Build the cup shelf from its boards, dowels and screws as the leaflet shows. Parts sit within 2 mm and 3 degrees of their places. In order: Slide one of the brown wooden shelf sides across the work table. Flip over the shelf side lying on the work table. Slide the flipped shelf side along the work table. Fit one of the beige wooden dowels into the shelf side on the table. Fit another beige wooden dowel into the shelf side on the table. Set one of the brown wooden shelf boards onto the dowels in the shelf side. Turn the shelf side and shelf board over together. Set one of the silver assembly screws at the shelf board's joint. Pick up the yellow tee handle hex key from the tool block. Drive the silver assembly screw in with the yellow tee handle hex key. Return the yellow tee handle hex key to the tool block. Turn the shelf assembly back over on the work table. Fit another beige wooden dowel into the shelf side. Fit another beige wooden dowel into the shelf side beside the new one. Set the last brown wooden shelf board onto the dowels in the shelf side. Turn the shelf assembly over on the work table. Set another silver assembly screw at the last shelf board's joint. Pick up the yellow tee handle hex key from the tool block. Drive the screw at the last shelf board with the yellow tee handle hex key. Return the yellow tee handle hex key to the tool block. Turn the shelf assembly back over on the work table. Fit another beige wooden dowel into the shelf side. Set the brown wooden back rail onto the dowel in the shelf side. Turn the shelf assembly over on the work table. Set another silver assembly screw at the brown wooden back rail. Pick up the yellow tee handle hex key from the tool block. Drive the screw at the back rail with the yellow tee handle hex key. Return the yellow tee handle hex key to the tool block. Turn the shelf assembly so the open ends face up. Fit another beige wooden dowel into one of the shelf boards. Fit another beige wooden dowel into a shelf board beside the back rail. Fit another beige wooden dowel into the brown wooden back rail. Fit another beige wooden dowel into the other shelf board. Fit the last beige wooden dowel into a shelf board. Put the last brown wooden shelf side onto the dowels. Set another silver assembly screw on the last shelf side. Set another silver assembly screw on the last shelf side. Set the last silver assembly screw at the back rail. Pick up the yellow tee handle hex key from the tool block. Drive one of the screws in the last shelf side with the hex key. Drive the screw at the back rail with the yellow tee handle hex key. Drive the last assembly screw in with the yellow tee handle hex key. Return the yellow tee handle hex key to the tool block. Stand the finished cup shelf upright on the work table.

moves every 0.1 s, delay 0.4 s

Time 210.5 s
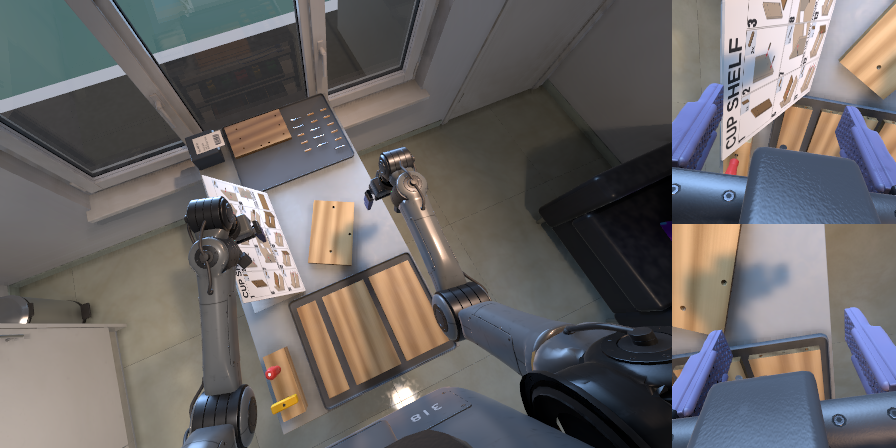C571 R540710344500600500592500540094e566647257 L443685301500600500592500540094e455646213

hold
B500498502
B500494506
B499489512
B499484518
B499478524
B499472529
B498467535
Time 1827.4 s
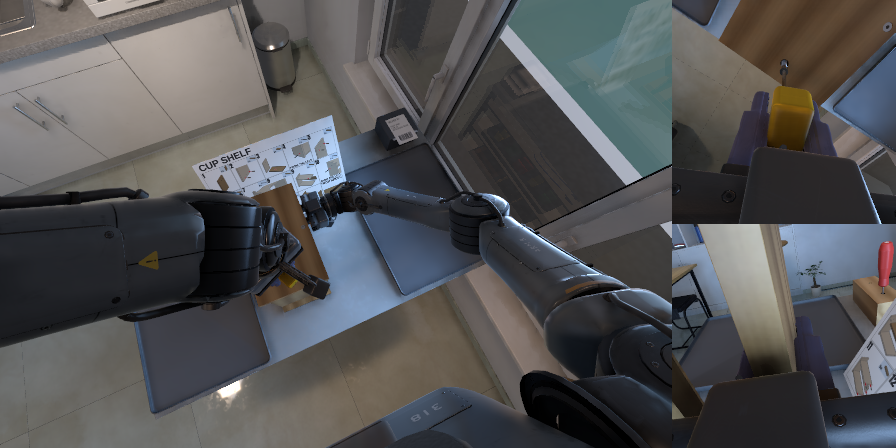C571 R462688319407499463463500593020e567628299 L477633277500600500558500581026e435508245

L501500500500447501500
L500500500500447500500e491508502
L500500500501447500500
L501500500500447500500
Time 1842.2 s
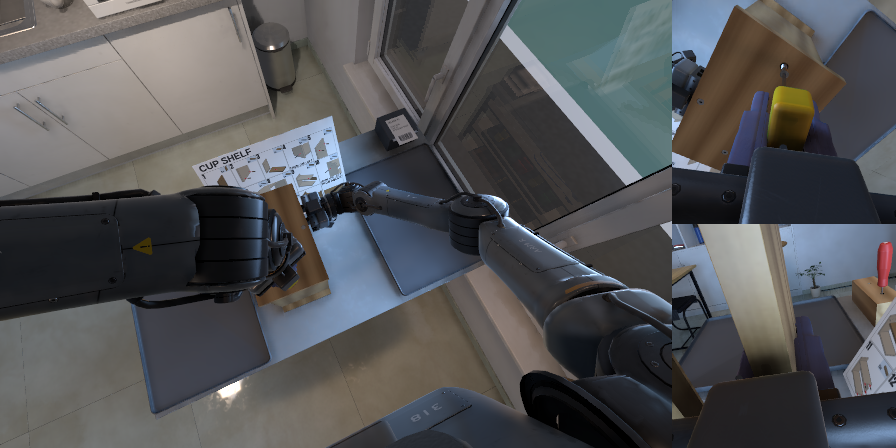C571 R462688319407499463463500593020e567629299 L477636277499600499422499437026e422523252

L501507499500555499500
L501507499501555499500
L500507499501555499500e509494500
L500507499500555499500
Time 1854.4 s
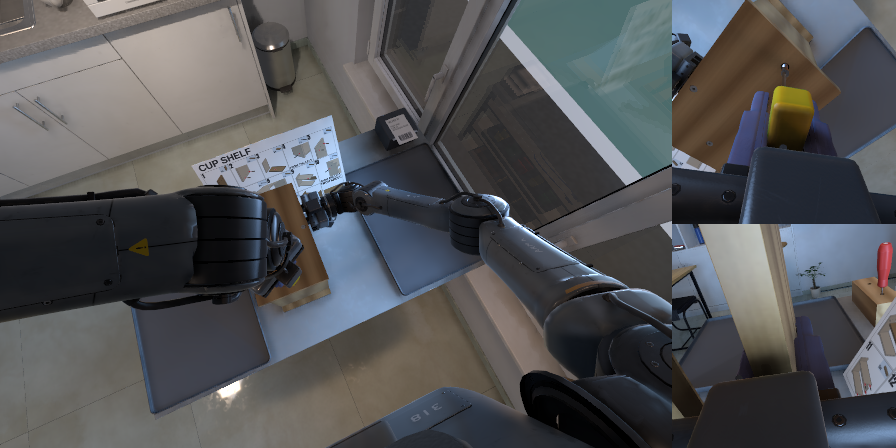C571 R462688319407499463463500593020e567629299 L477635278500600499450500413026e421522252

L500500500500447500500
L499500500500447500500e495508501
L499500500500451500500
L500500500500470500500
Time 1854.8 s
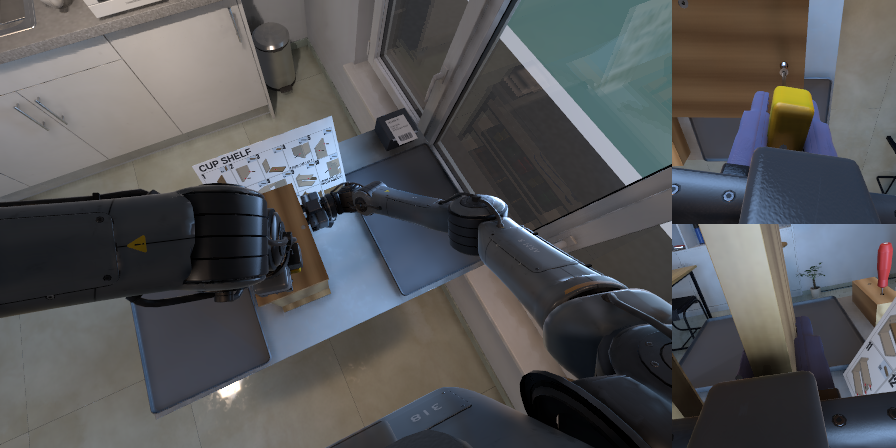C571 R462688319407499463463500593020e567629299 L477635278500600500530500405026e418527253

L500500500500490500500
hold
hold
L500500500500500500500
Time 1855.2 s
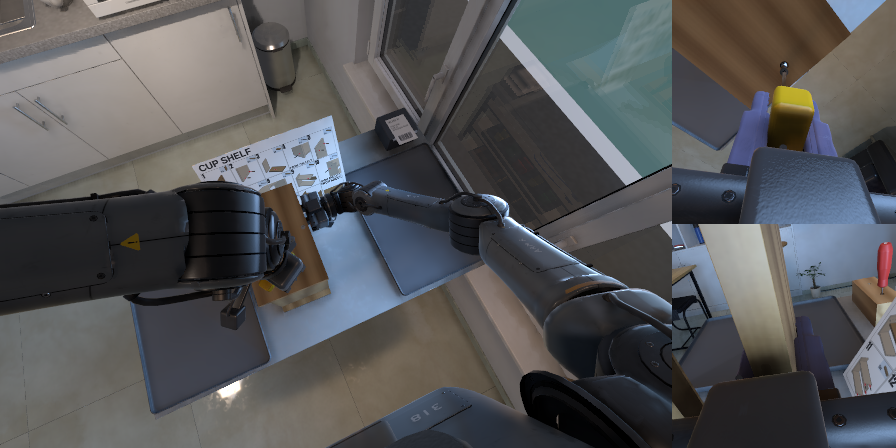C571 R462688319407499463463500593020e567629299 L477635277500600500587500450026e416530254

hold
hold
hold
hold
hold
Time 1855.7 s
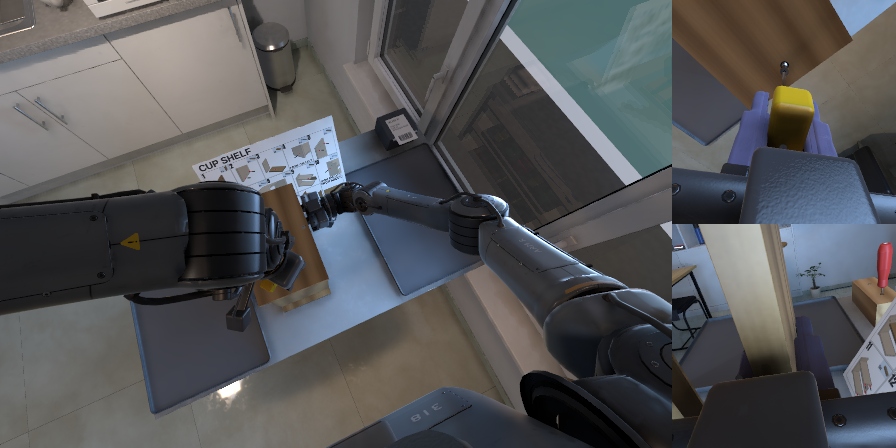C571 R462688319407499463463500593020e567629299 L477635277500600500589500453026e415531254

hold
L501500501500501500500
L501501501
L500502500
L499503500
L500503500
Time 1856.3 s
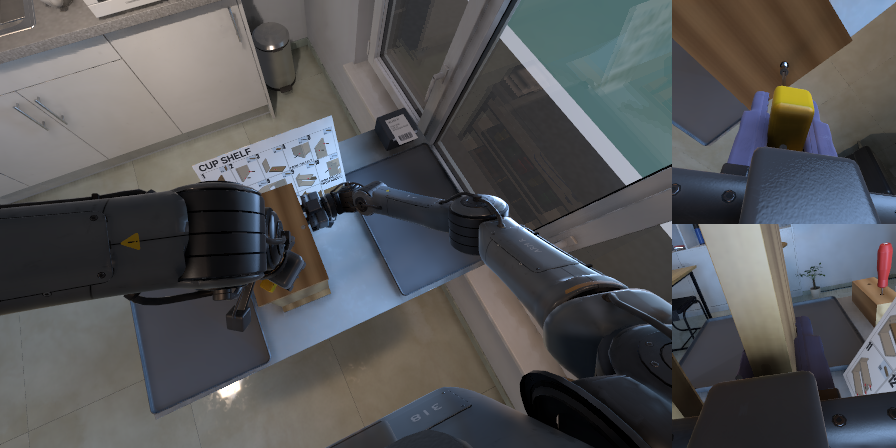C571 R462688319407499463463500593020e567629299 L477635277500600500588500453026e415531254

L500504500
L500503500
hold
hold
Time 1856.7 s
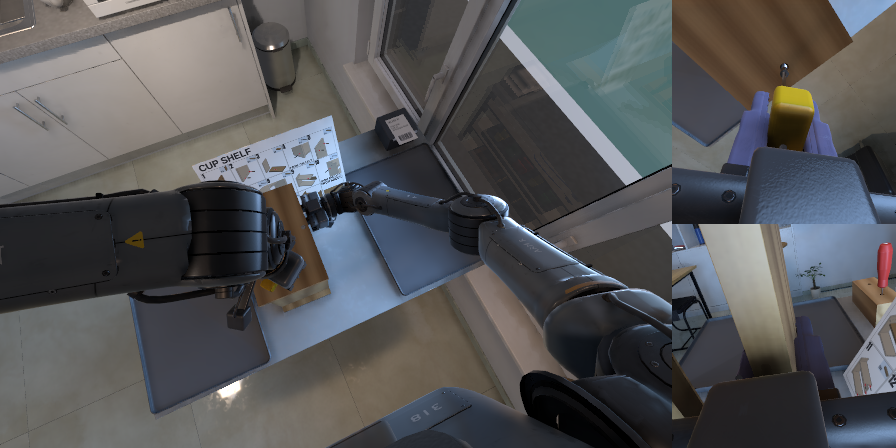C571 R462688319407499463463500593020e567629299 L477636278500600500588500453026e416532254

L500504500
L500505500501504500500
L500506500501523500500e504497501
L501506500501543500500
L501506500501552500500
L501506500501555500500e507493499
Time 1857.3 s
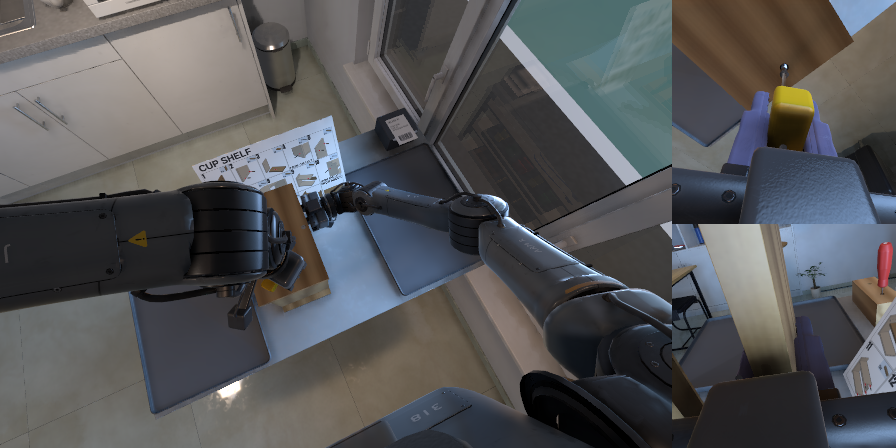C571 R462688319407499463463500593020e567629299 L477637278500600499588499453026e416532255

L501506500501556499500
L501505500501553499500e507492499
L501505500501540500500
L501505500501527500500
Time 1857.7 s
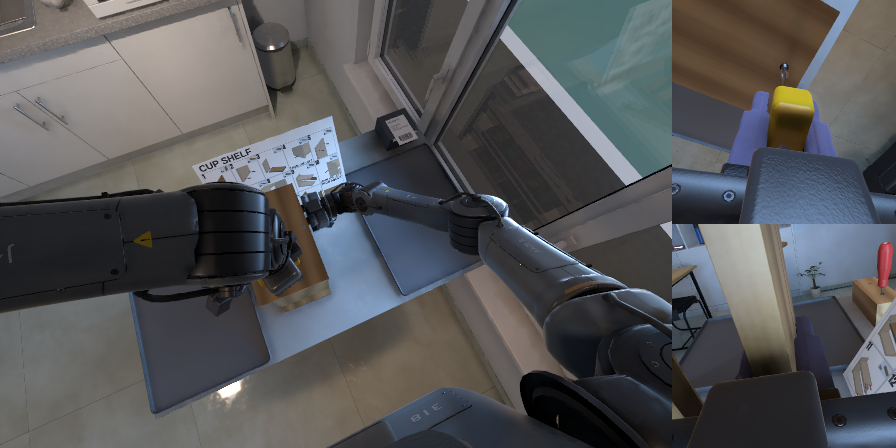C571 R462688319407499463463500593020e567629299 L477637278500600499552499415026e418530255

L501505500501521499500
L501505500501520499500
L501505500502520499500
L501505500501522499500e503497500
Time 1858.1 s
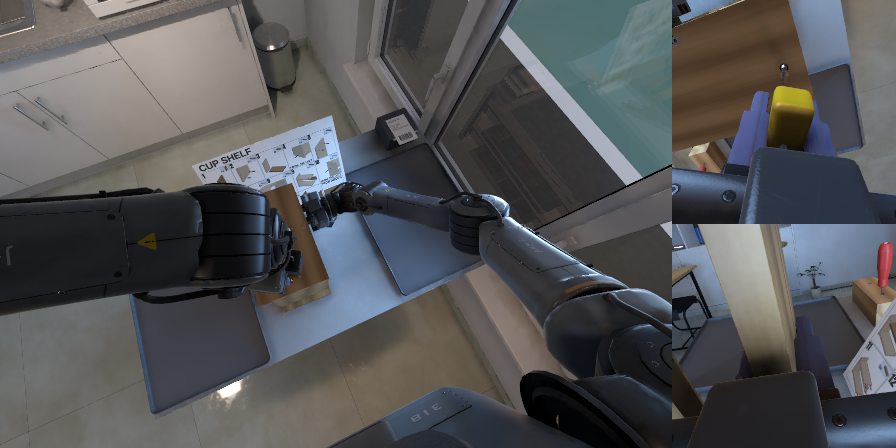C571 R462688319407499463463500593020e567629299 L477637278499600498483498401026e421525254

L501505500501535499500
L501505500501549499500
L501505499501554499500e508493499
L501505499501555499500
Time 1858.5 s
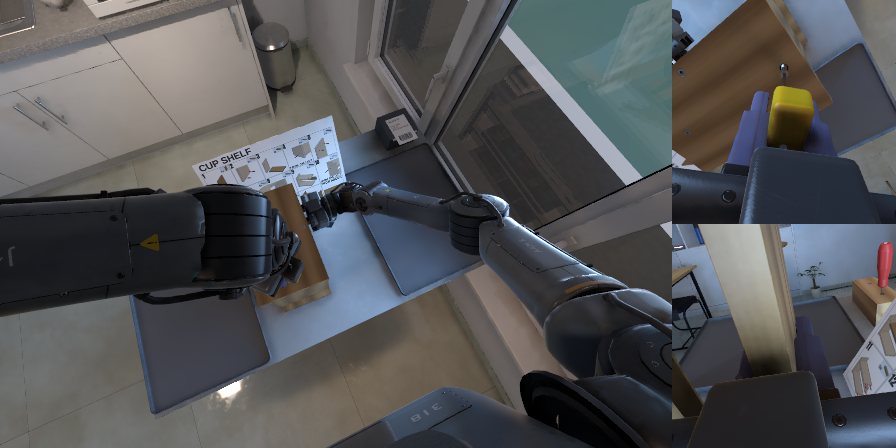C571 R462688319407499463463500593020e567629299 L477637278499600499456498410026e421524253

L501505499501556499500e508492498
L501505499501556499500
L501505499500556499500e509493499
L501505500500556499500
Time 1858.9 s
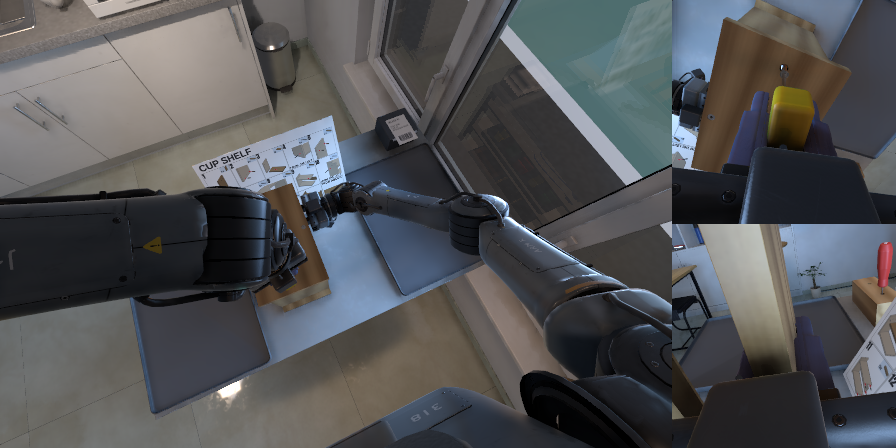C571 R462688319407499463463500593020e567629299 L477637277499600499412498453026e424521252

L500506500500556499500e510493498
L501505499500556499500
L501505499501555499500
L501505499501556499500e511494499
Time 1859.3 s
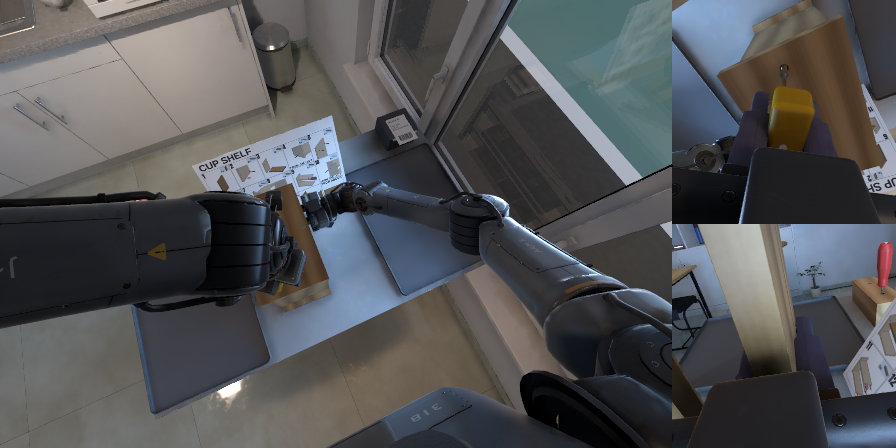C571 R462688319407499463463500593020e567629299 L477637277499600499406499533026e428517251

L500506499500556499500
L500506499500556499500e512494500
L500506499500556499500
L501506499500556500500e504502503
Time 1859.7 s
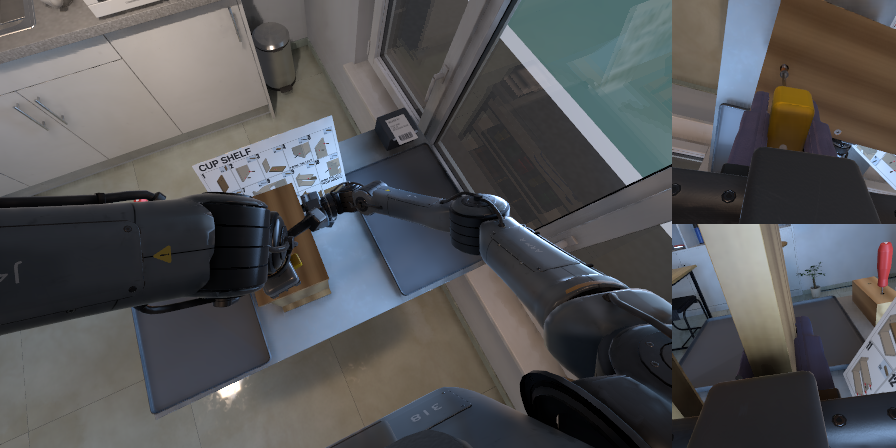C571 R462688319407499463463500593020e567628299 L477637277499600500459500591026e432513249

L501506499500555500500
L501506499500552500500
L500505499500533500500
L500505499500513500500
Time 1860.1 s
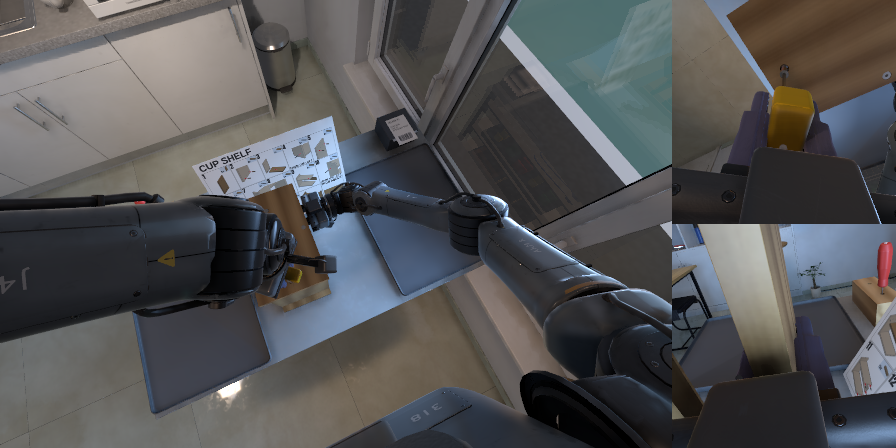C571 R462688319407499463463500593020e567629299 L477637277500600500540500592026e437509248

hold
hold
L500502499500500500500
L500499499500499500500
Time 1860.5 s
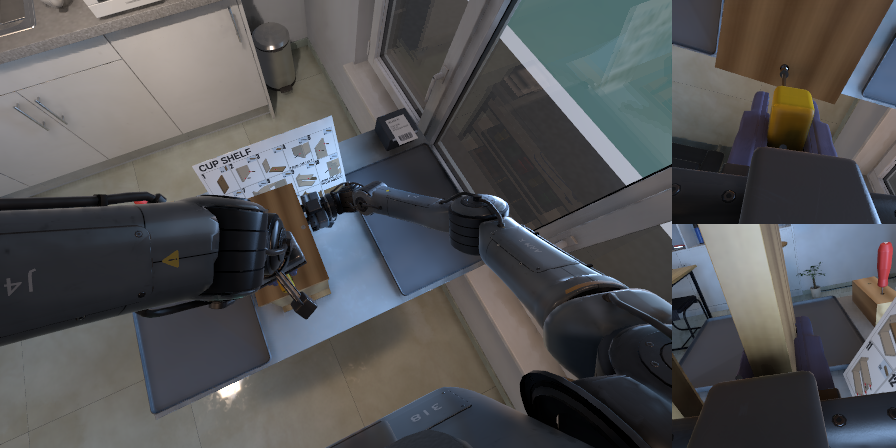C571 R462688319407499463463500593020e567629299 L477637277500600500588500548026e439509248

L501496500
L501494500499496500500
L500496500500477500500
L500499500500457500500
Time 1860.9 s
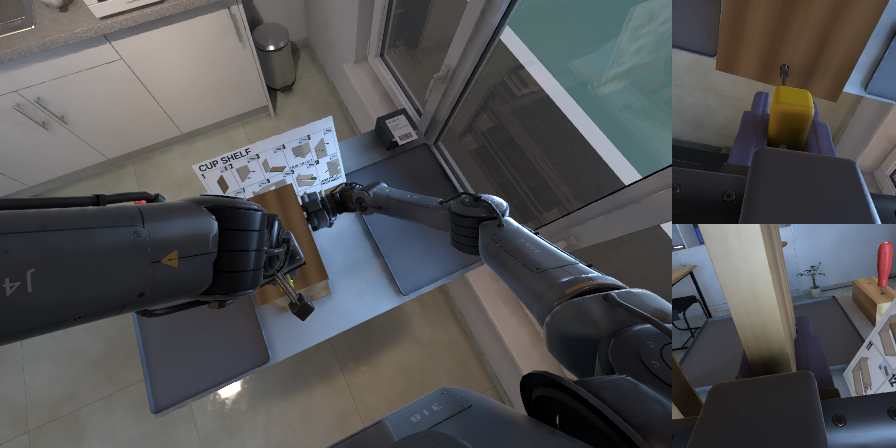C571 R462688319407499463463500593020e567629299 L477637277500600500588500547026e438509247

L500500499500449500500
L500500499500448500500e490507503
L500501499501448500500
L500501500501447500500
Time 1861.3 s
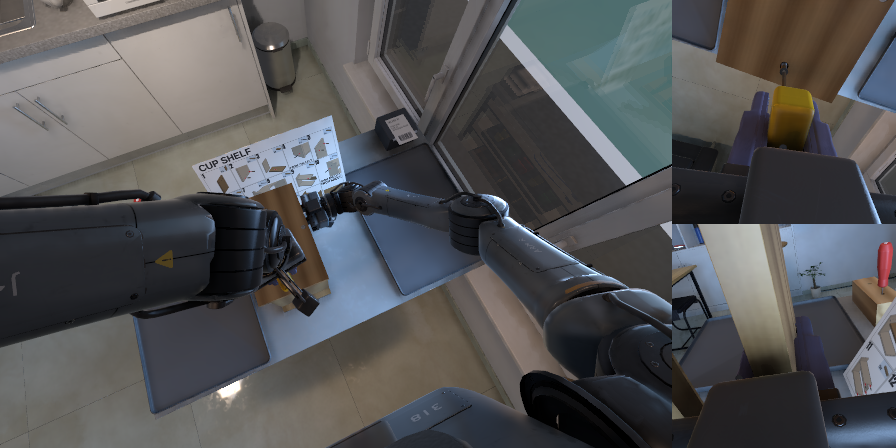C571 R462688319407499463463500593020e567629299 L477635277500600500580500560026e437508247

L501500500500447500500e491509504
L501500500500447500500
L501500500500447500500e492508503
L501500500500447500500
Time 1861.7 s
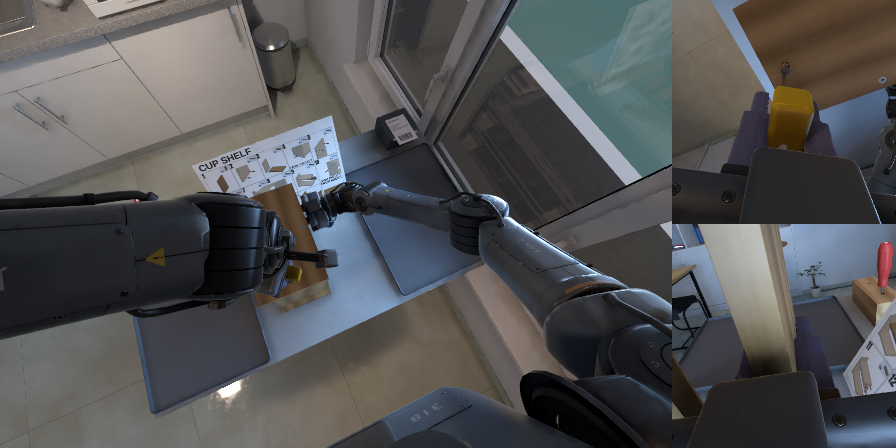C571 R462688319407499463463500593020e567629299 L477636277500600500513500599026e432512248

L500500500500447500500
L500500500500447500500e493508503
L501500501500448500500
L501500501500448500500
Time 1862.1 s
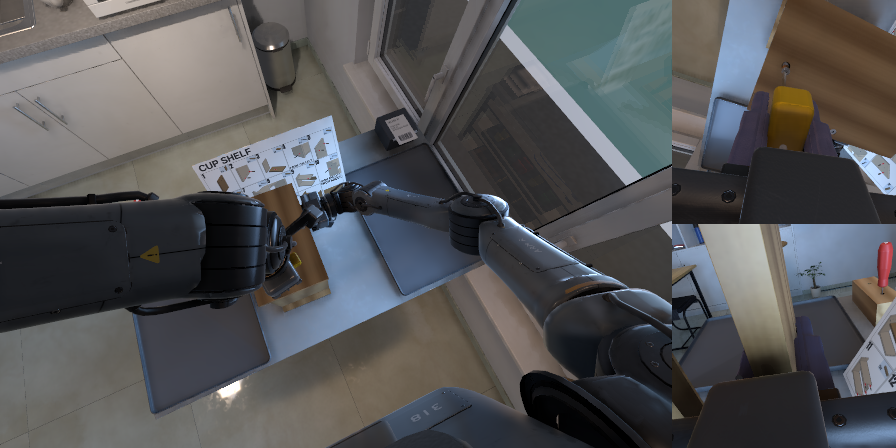C571 R462688319407499463463500593020e567629299 L477636277500600500436500577026e427516250

L500500500500447501500e494508503
L500500500500447501500
L500500500500447500500e494508502
L499500500500447500500
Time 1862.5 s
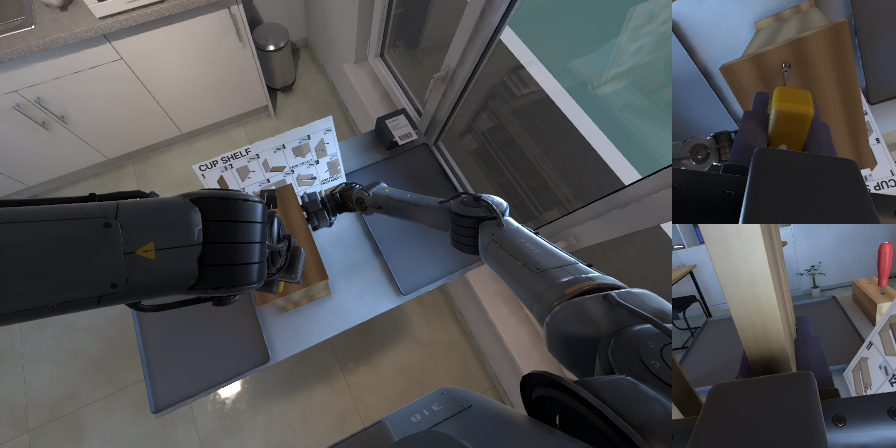C571 R462688319407499463463500593020e567629299 L477636277500600500400500506026e424520251

L500500501500447500500
L500500501500447500500e495508502
L500500500500447500500
L500500500500448500500
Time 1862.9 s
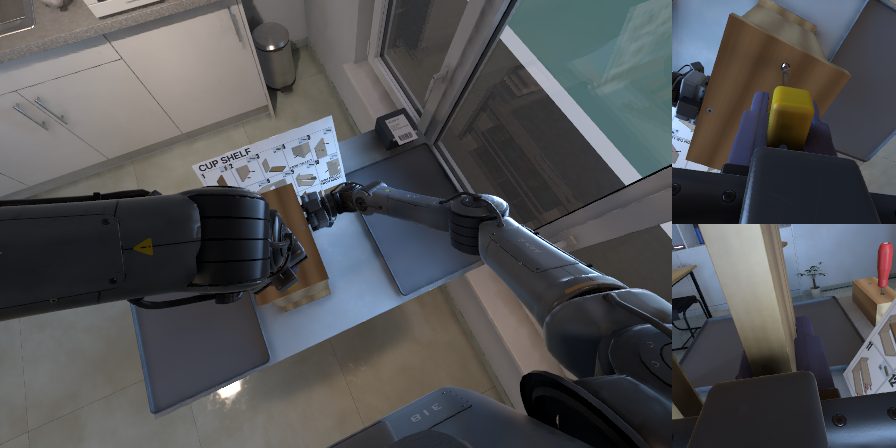C571 R462688319407499463463500593020e567629299 L477636278500600500427499431026e421524253

L500500500500448500500e495508502
L499500500500447500500
L499500500500447500500
L500500500500451500500e497507502
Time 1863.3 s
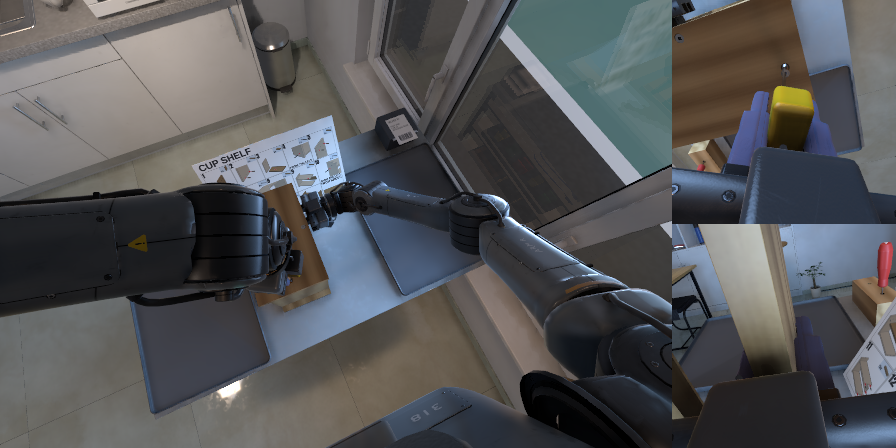C571 R462688319407499463463500593020e567629299 L477635278500600500500500400026e418528254

L500500500500470500500
L500499500500490500500
L500500500500498500500
L500500500
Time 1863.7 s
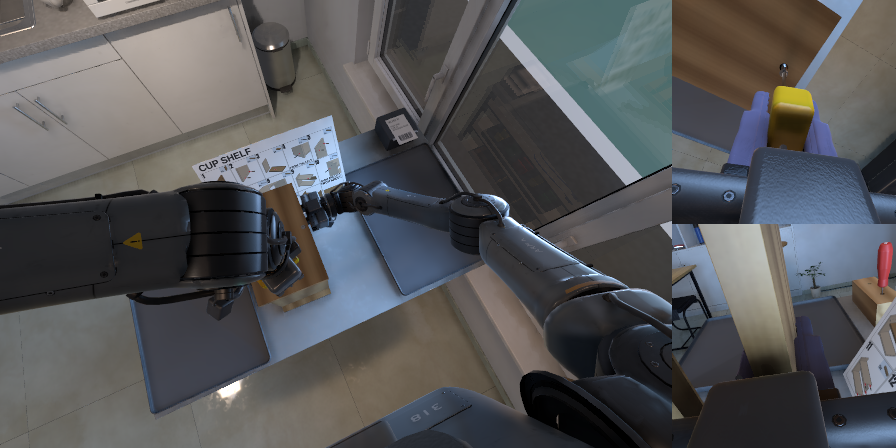C571 R462688319407499463463500593020e567629299 L477636278500600500573500432026e415532254

hold
hold
hold
hold
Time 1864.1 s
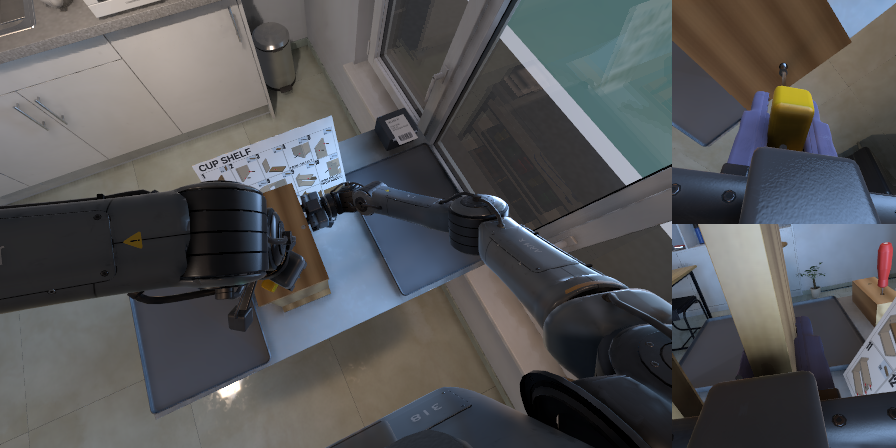C571 R462688319407499463463500593020e567629299 L477636278500600500589500454026e415533255

hold
hold
L499500500500501500500
L498500499
L499501499500501500500
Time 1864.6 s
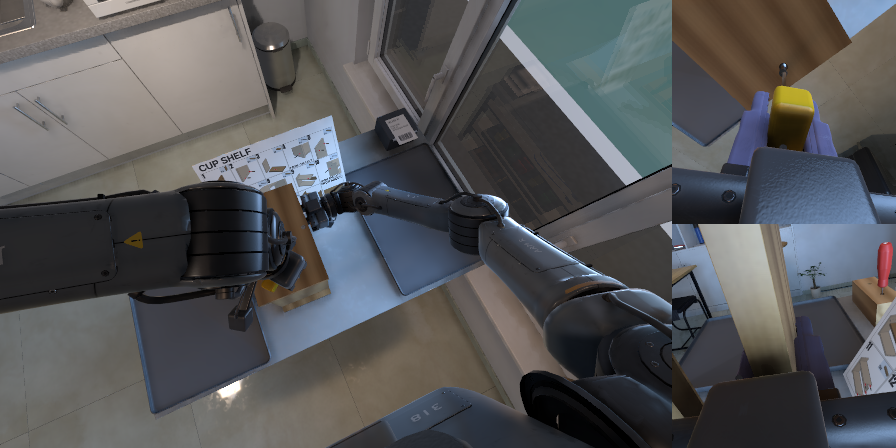C571 R462688319407499463463500593020e567629299 L477636278500600500589500454026e415533255

L500502500
L500503500
L500503500
L500504500
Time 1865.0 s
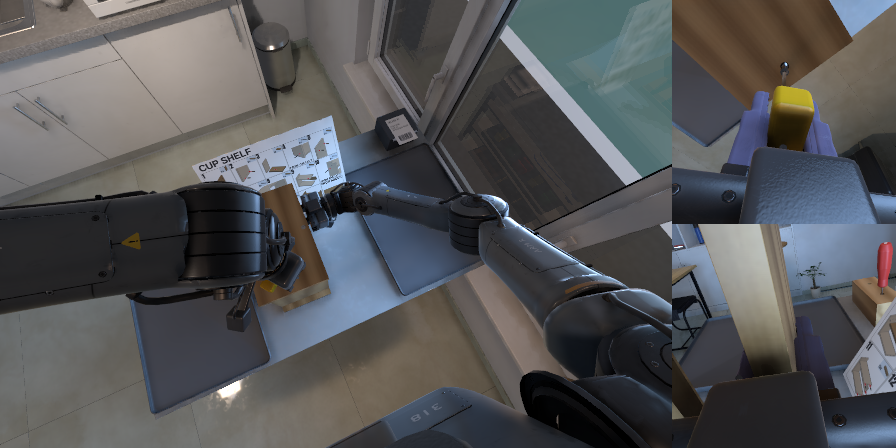C571 R462688319407499463463500593020e567629299 L476636277500600500588500453026e414533255

L500504500
L500502500
hold
hold
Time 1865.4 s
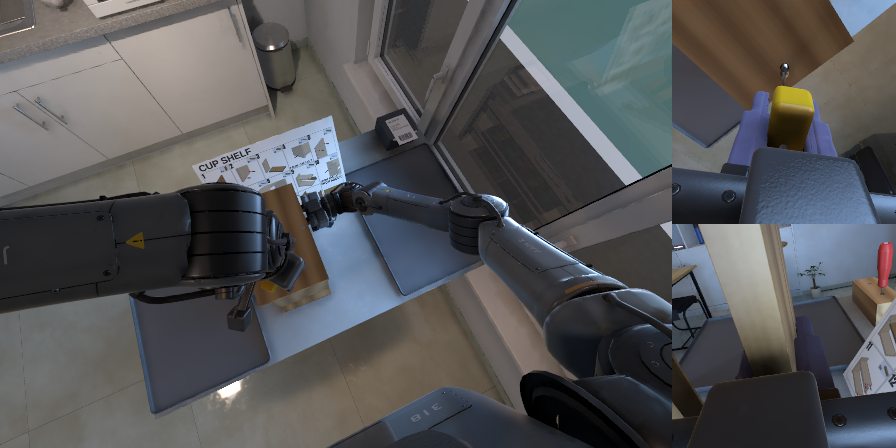C571 R462688319407499463463500593020e567629299 L477637278500600500588500452026e414534255

L500504500
L499505500500504500500
L500506500500523500500
L500506500501542500500e505495501
L500506499501552500500
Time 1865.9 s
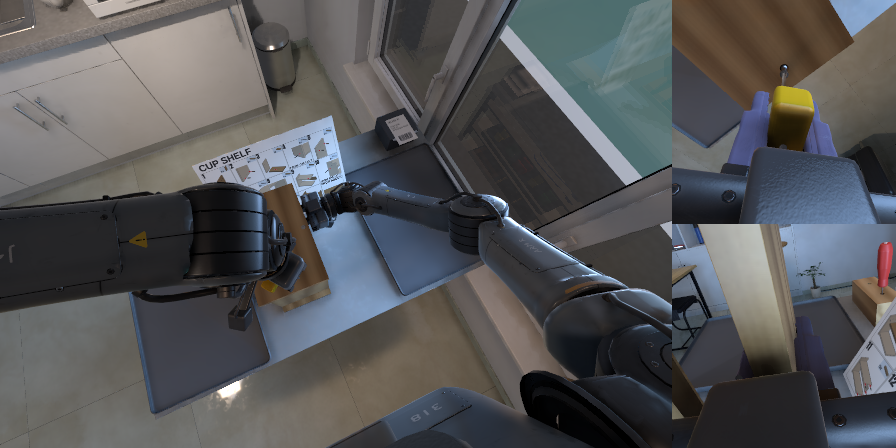C571 R462688319407499463463500593020e567629299 L477637278500600500588500452026e415534255

L500506499501553500500
L500506499501541500500e507495500
L500506500501527501500
L500506500501521501500
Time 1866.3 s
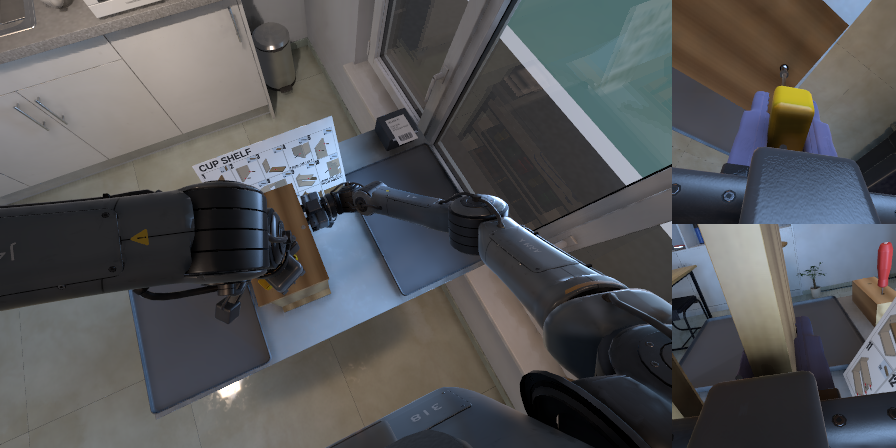C571 R462688319407499463463500593020e567629299 L477637278501600499569499427026e415533255

L500506500501520500500
L500506500501520500500
L500506500501521500500
L500506500501520500500
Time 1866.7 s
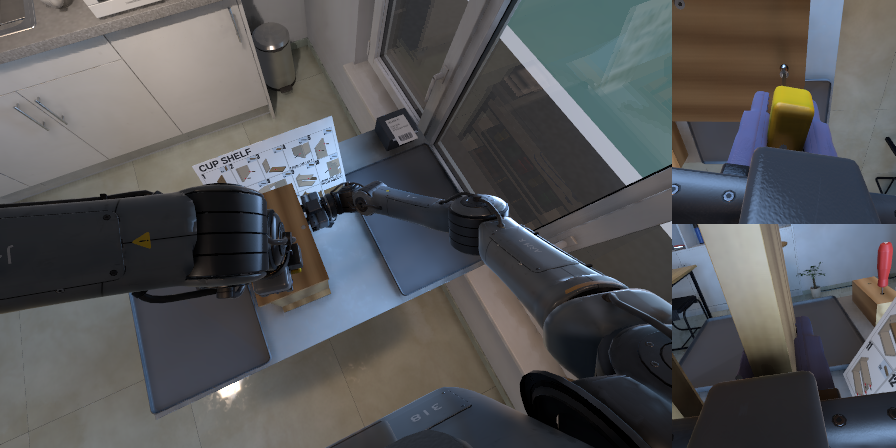C571 R462688319407499463463500593020e567629299 L477637278500600499517499401026e417530254

L500506500501520500500
L500506500501520500500e504497500
L500506500501520500500
L500506500501520500500
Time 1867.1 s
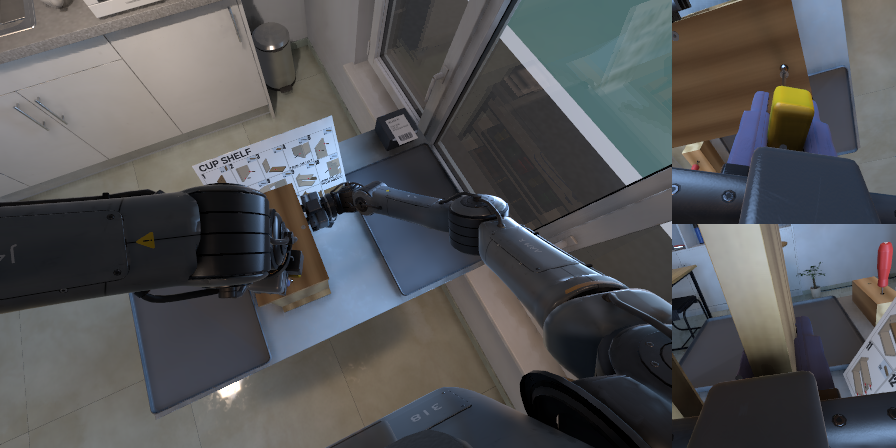C571 R462688319407499463463500593020e567629299 L477637278500600499489499401026e418529254

L500506500501523500500
L500506500501536500500
L500506500501549500500e508493500
L500506499501554499500
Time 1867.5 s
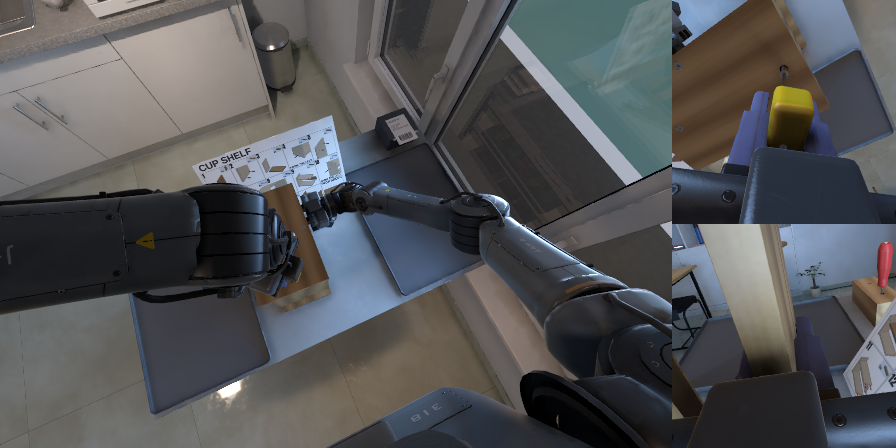C571 R462688319407499463463500593020e567629299 L477637278500600498463498407026e419527254

L500506499501555499500e509492500
L501506499501556500500
L501506499501556500500
L500506499501556499500e509493498
